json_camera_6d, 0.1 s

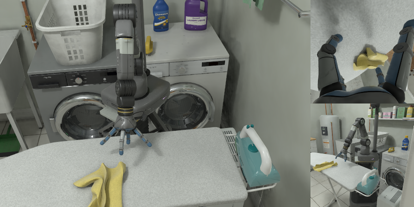R -117 166 1212, -3 98 18, -11 18 -98, 114, tips 0 -64 124, 97 0 108, 0 63 124, -91 0 113. Camera 1816, -3 -79 -61
{"arm": {"position": [-0.117, 0.166, 1.212], "rotation": [0.993, 0.051, -0.105, -0.113, 0.177, -0.978], "gripper": 0.114, "thumb": [0.000, -0.064, 0.124], "index": [0.097, 0.000, 0.108], "middle": [0.000, 0.063, 0.124], "ring": [-0.091, 0.000, 0.113]}}

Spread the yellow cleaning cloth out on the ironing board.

{"arm": {"position": [-0.117, 0.168, 1.210], "rotation": [1.000, 0.007, -0.029, -0.030, 0.175, -0.984], "gripper": 0.100, "thumb": [0.000, -0.057, 0.123], "index": [0.097, 0.000, 0.108], "middle": [0.000, 0.053, 0.123], "ring": [-0.096, 0.000, 0.108]}}
